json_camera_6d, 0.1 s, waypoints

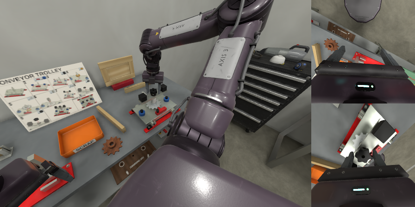R -13 -74 627, 0 74 67, 99 10 -11, 58. L -250 223 222, 0 74 68, -46 60 -65, 110. Camera 537, 0 -74 -68
{"right": {"position": [-0.013, -0.074, 0.627], "rotation": [0.153, -0.667, 0.729, 0.988, 0.103, -0.113], "gripper": 0.058}, "left": {"position": [-0.250, 0.223, 0.222], "rotation": [0.886, 0.314, -0.342, -0.464, 0.598, -0.653], "gripper": 0.110}}

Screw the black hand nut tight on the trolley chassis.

{"right": {"position": [-0.014, -0.073, 0.627], "rotation": [-0.466, -0.596, 0.654, 0.885, -0.314, 0.344], "gripper": 0.058}, "left": {"position": [-0.250, 0.223, 0.222], "rotation": [0.886, 0.315, -0.341, -0.464, 0.599, -0.653], "gripper": 0.110}}
